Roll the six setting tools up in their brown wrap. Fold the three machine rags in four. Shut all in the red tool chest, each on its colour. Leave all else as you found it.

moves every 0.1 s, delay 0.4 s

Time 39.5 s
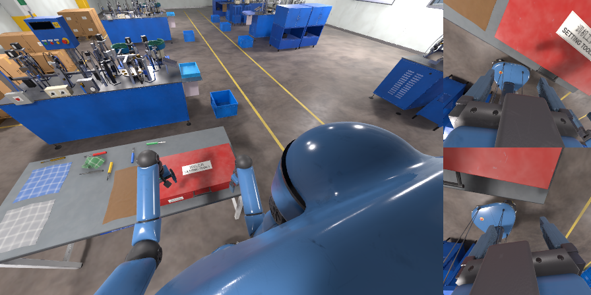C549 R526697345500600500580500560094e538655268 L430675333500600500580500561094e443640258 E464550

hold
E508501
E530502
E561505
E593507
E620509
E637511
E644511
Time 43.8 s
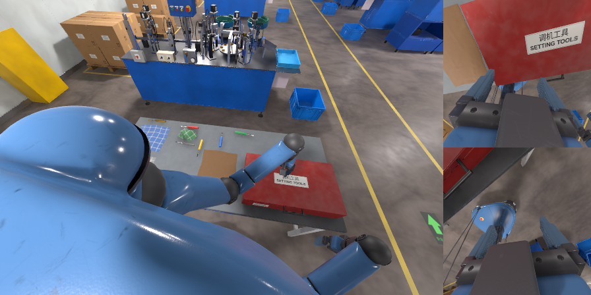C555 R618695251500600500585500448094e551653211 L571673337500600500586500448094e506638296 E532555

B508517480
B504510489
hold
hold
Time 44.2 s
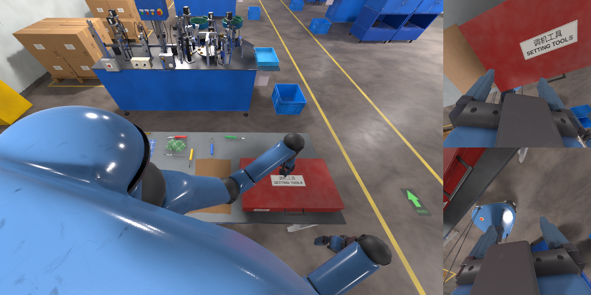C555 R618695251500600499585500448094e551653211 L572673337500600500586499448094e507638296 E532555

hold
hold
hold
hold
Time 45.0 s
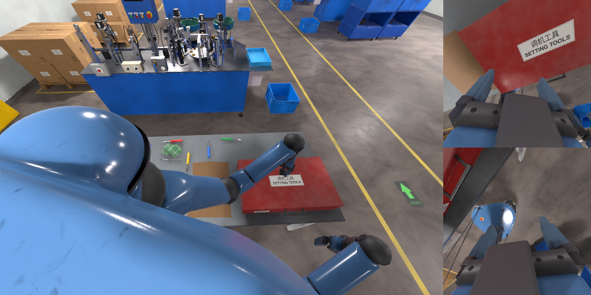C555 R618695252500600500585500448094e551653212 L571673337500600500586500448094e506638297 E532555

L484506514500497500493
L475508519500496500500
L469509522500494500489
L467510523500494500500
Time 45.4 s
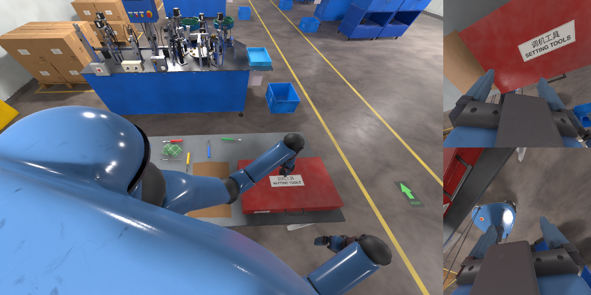C555 R618695251500600500585500448094e551653212 L571673337500600500586500448094e506638297 E532555

L467510523500495500495
L468509522500494500500
L469507522501494500496
L469505523501494500500
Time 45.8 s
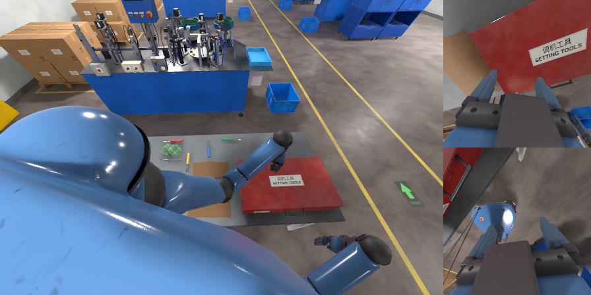C555 R618695251500600500585500448094e551653212 L561676345500600500589500454083e500640298 E532555

L469504523500494501496
L469504523500494501500
L468504524500494500496
L467502523500494500500
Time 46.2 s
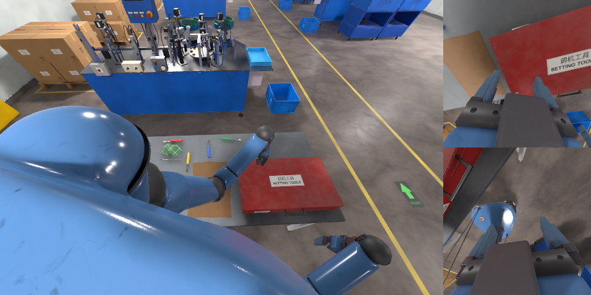C555 R618695251500600500585500448094e551653212 L547680355501600500593499462074e492643300 E532555

L466500523500494500497
L466500522501494500500
L467501522501494501497
L467501523500494501500
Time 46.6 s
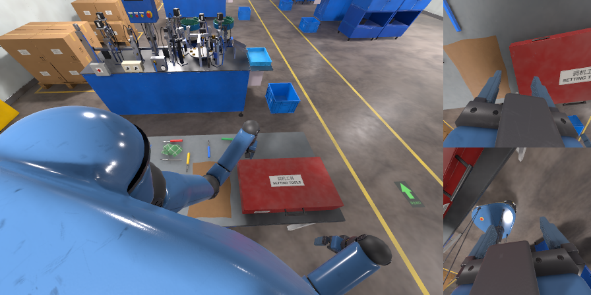C555 R618695251500600500585500448094e551653212 L532682365501600500596499471066e486644303 E532555

L467500525500494500496
L468499526500494500500
L468499526500494501497
L468499526501494501500
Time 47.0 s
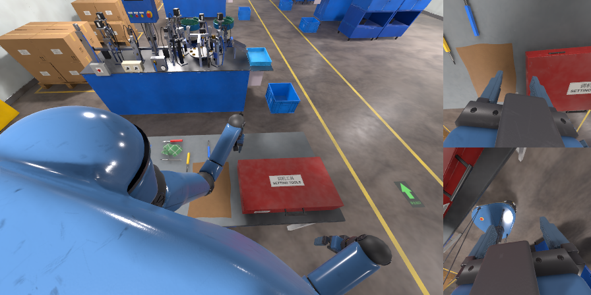C555 R618695251500600500585500448094e551653212 L517683375501600500598499480060e481644306 E532555

L467499525501494500496
L466499523500494500500
L467499523500494500497
L469499522501494500500
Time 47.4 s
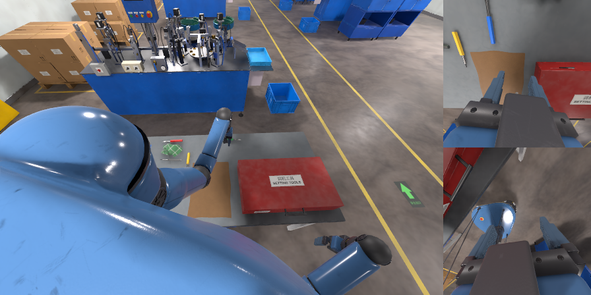C555 R618695251500600500585500448094e551653212 L502683386500600499599500489053e477641312 E532555

L472500519500495500500
L479500515500496501500
L486499511501497501500
L493499506
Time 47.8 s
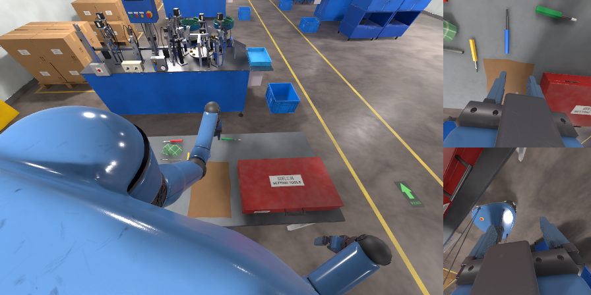C555 R618695251500600500585500448094e551653212 L487683397501600500600499499046e472638320 E532555

L498500501500500500503
L500499499500500500500
L500499500
L500500500500500500497
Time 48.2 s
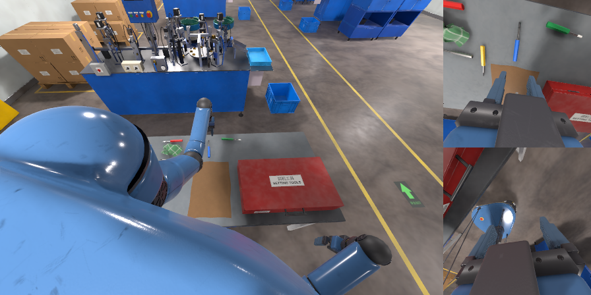C555 R618695251500600500585500448094e551653212 L478683404500600500600500505046e469635325 E532555

hold
hold
R500501500 L500501500500500500506
R500506500e500506500 L500505500e500506500
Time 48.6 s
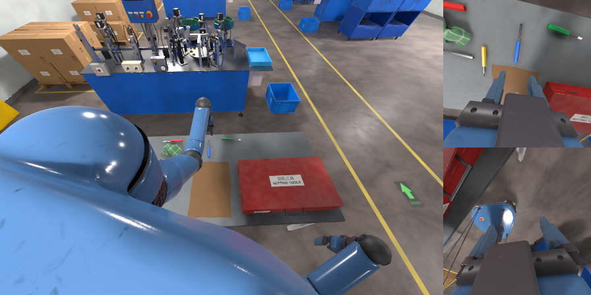C555 R618695251500600500585500448094e551653212 L477683405500600500600500506049e469634325 E532555

R500512500e500513500 L500512500e500514500
R500518500e500519500 L500518500e500519500
R500523500e499520500 L500523500e500521499
R500526500e499520499 L500526500e500521499
R500523500e499520500 L500523500e500520499
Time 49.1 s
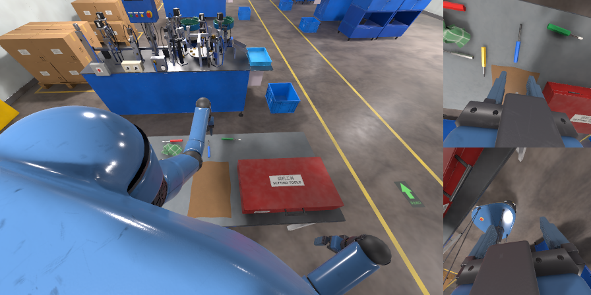C555 R618696251500600500585500448094e551653212 L477683405500600500600500506045e469634325 E532555

R500519499e500520500 L500519499e500520500
R500519499e500520500 L500518499e500520500
R500519500e500520500 L500519500e500520500
R499519500e500520500 L500520500e500520500
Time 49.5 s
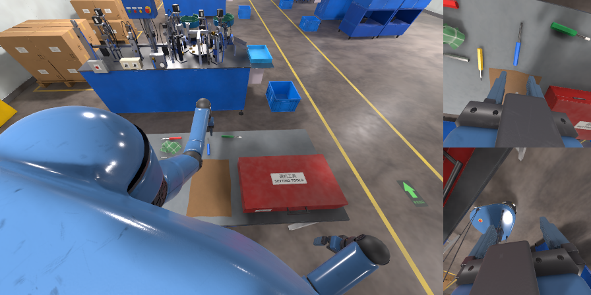C555 R618697251500600500585500448094e551653212 L477684405500600500600500506045e469635325 E532555

R500519500e500520500 L500519500e500520500
R500520500e500520500 L500520500e500520500
R500520500e500520500 L500520500e500520500
R500519500e500520500 L500519500e500520500
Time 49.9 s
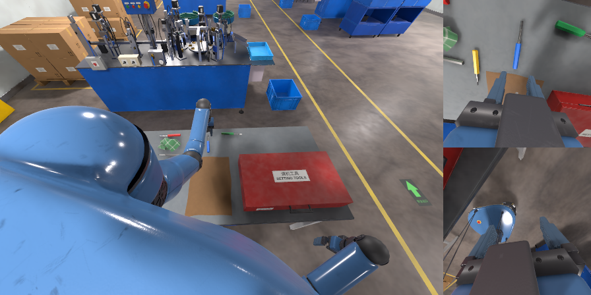C555 R618697251500600500585500448094e551653212 L477684405500600500600500506045e469635325 E532555

R500519500e500520500 L500518500e500520500
R500517500e500520500 L500517500e500520500
R500513500e501520501 L500513500e500520500
R500507500e501512500 L500507500e500512500
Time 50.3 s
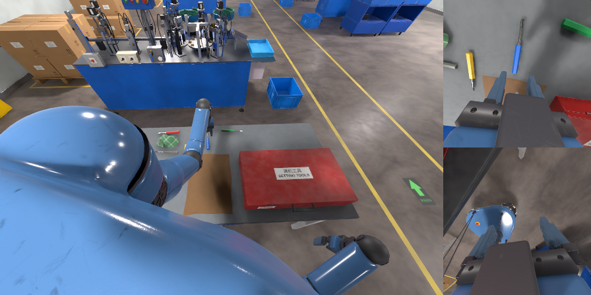C555 R618697251500600500585500448094e551653212 L477684405500600500600500506045e469635325 E532555

hold
hold
hold
hold
